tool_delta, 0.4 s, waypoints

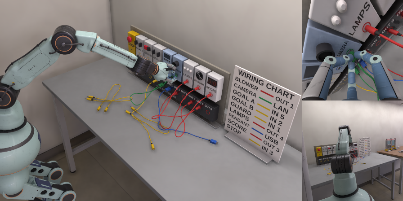R 105 851 1389, 62 56 54, -42 83 -38, 7, tips 0 -6 143, 14 5 146, -14 4 146. Base. Camera 1044, 0 59 81, 100 1 0

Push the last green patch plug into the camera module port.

R499505498510500501504t500499500i500500500m499500499 B500500500
